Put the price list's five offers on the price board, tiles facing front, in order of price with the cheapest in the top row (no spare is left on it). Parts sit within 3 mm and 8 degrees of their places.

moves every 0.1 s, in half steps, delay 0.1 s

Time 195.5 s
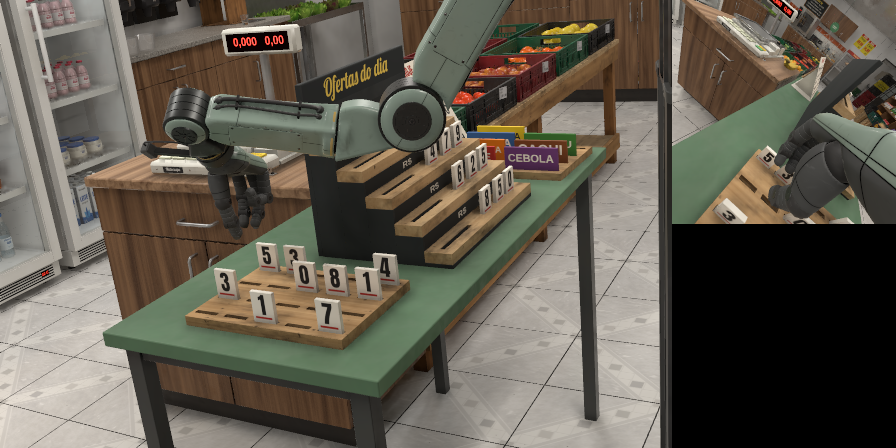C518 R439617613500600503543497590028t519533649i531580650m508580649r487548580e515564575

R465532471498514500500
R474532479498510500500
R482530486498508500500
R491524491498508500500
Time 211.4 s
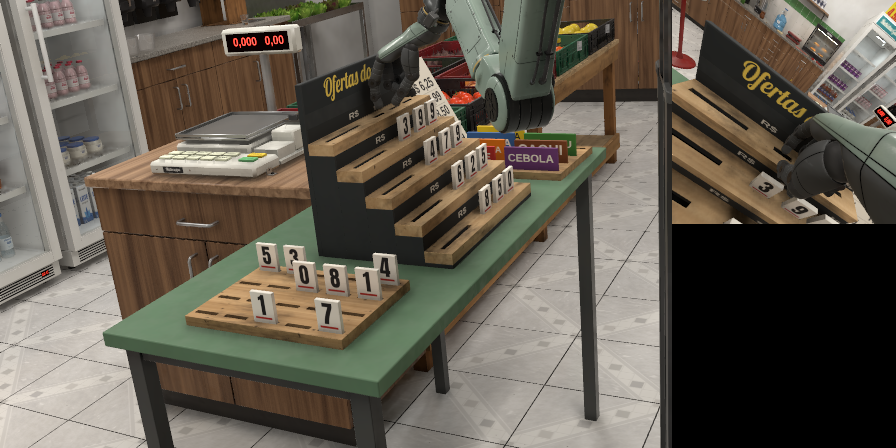C518 R522585695496600499414497552000t525568640i527608650m507539624r487546571e566574612

R500498498500502500500
R500498496500504502500t499501499m500496495
R497496492500508502500
R494496484500510502500m500497495
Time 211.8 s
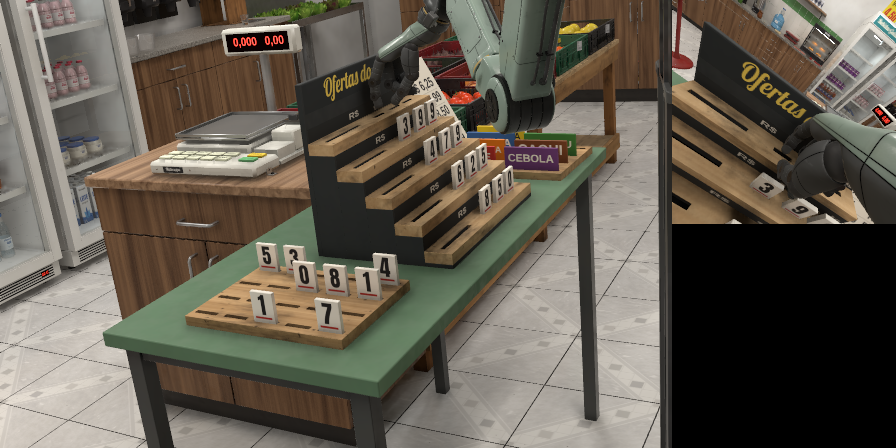C518 R522585695495600499416496555000t525568639i527608650m507537622r487546571e566575611

R489496473502514504500m500497495
R486496463503516506500
R481498450503520508500m500497495
R474502440505524510500m500497495
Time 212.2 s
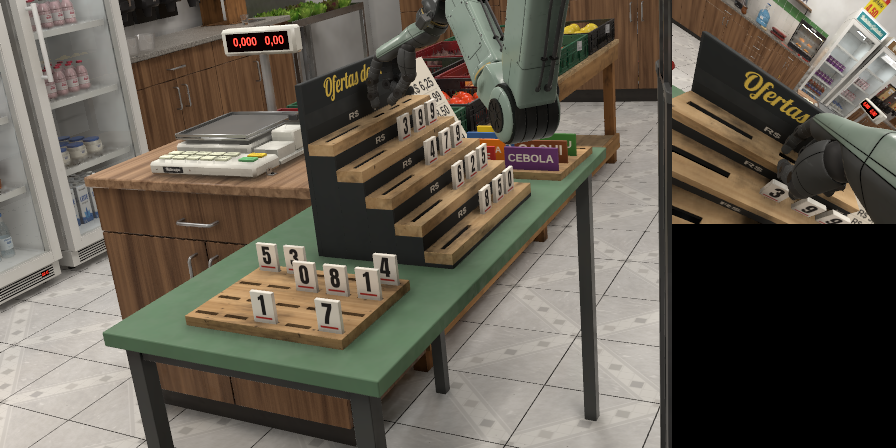C518 R519584687491600502424492564000t525568639i527608650m507536619r487546571e566578601

R467506435505526510500
R459506430505528510500m500497495
R453506430507530509500
R451506435507530509500m500497495
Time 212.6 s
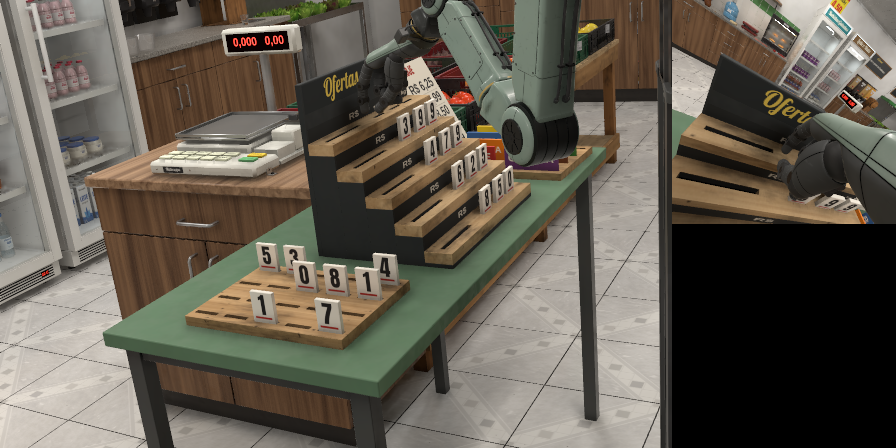C518 R510585672485598509441484579000t525568639i527608650m507536617r487546571e569582581

R452504439505528508500
R454500442505524508500m500497495
R456500446505522506500
R458502448505522506500m500497495
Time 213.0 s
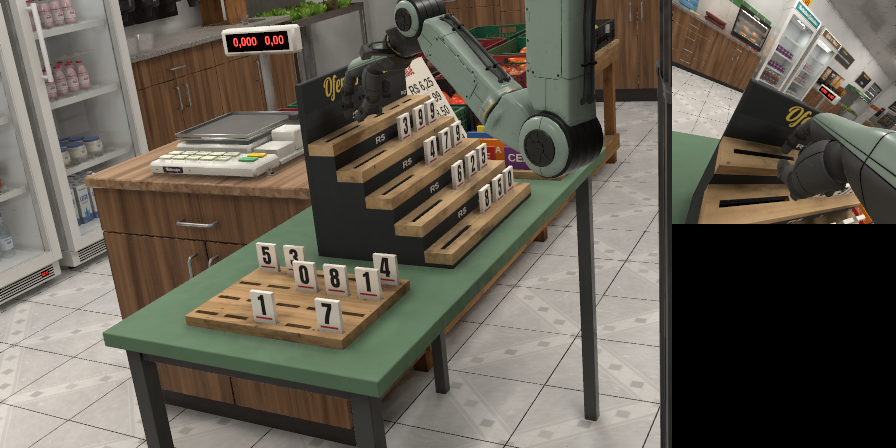C518 R500585660483597517458478588000t525568639i527608650m507535616r487546571e574583571

R458502446505522506500
R458502446507522505500m500497495
R460504446507522505500
R460506448504522504500
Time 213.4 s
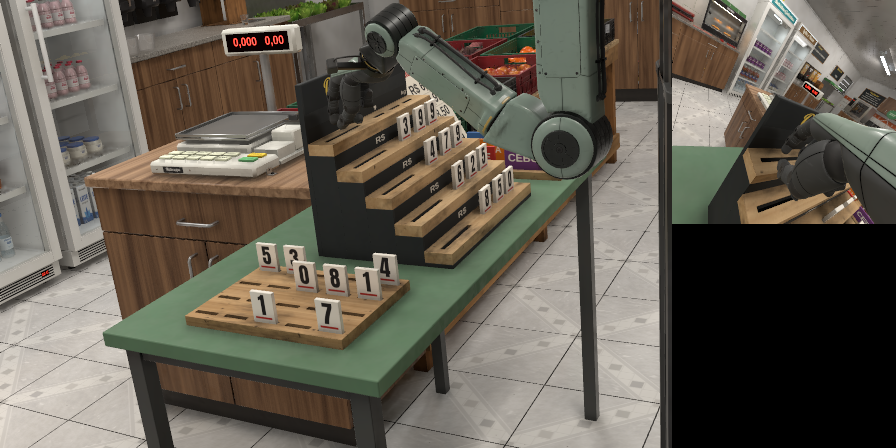C518 R492585650483596524473472592000t526568639i527608650m507535615r487546571e576583569

R458508448504522504500m500497495
R455516448506524503500
R451526449506526503500
R447540453506530503500m500497495
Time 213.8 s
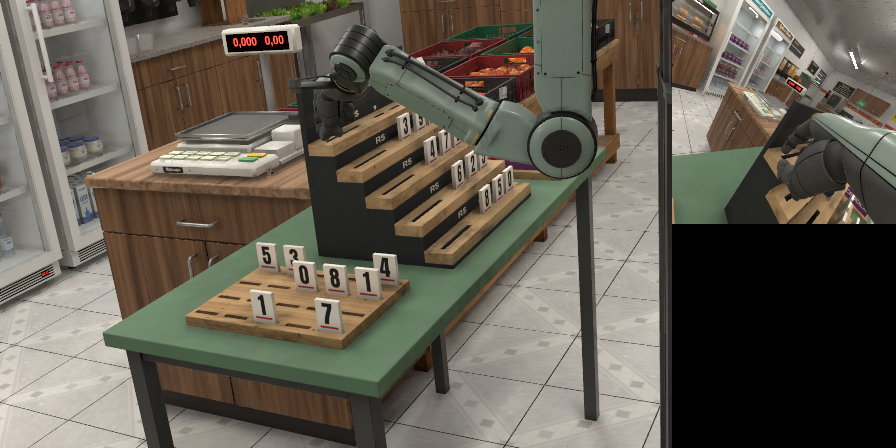C518 R481589637485593533494466594000t526568639i527608650m507535613r487546571e571583572

R446552459506532503500
R448558465506532503500
R455562468506532501500m500497495
R459562472506530501500
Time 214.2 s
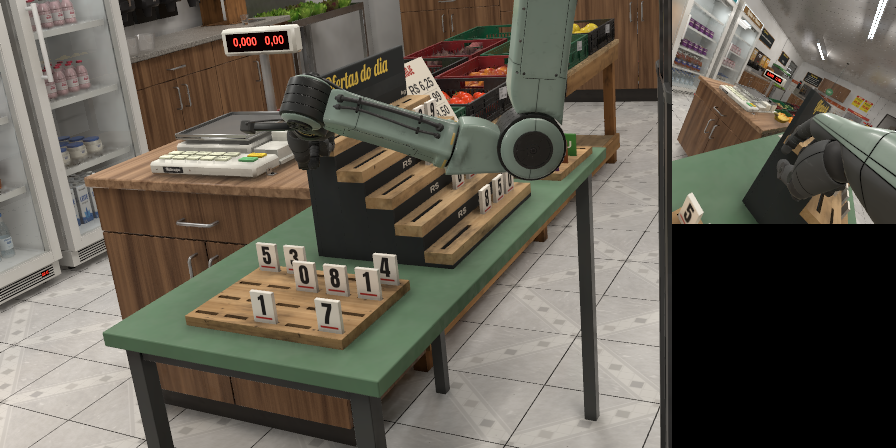C518 R471601629492590542518460590000t526568639i527608650m507534613r487546571e557581572

R463560474504528502500
R469560475504526500500
R473558477504526500500
R476554478504524500500
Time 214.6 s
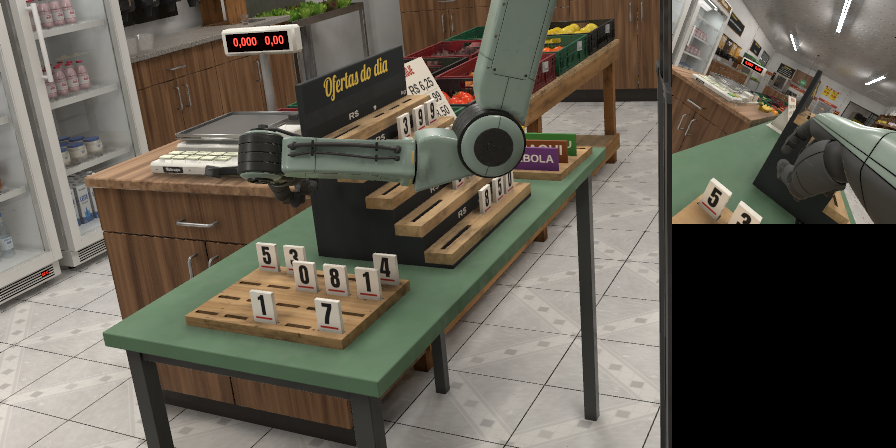C518 R464614624501588547537455582000t526568639i527608650m507534612r487546571e541578571

R478552480504522500500
R482552484504520500500
R489548489502516500500
R493542495500512500500
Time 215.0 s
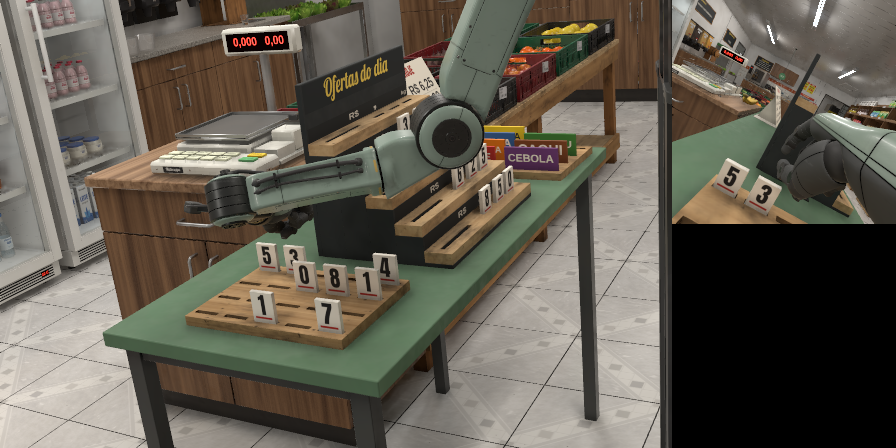C518 R461626620509586550549452573000t526568639i527608650m507534612r487546571e527572570

R498530498498510500500
R500522500498506500500
R500512500
R500504500
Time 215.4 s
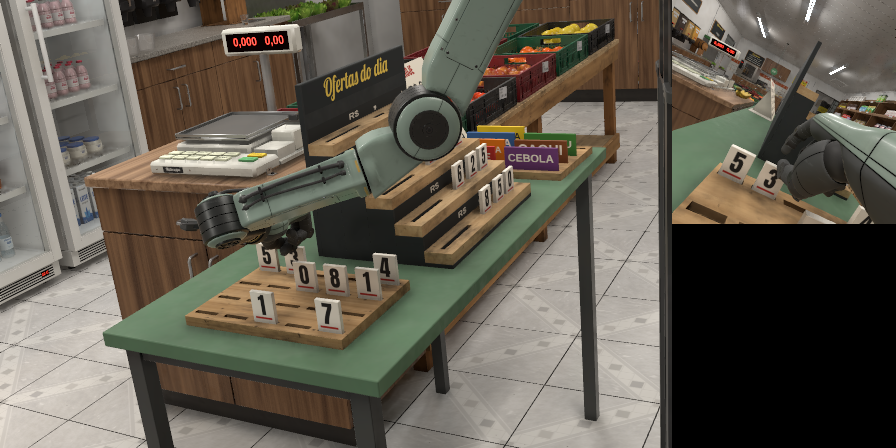C518 R461631620512586550552452571000t526568639i527608650m507534612r487546571e522569570

hold
hold
R500502500
R498504500498500500500
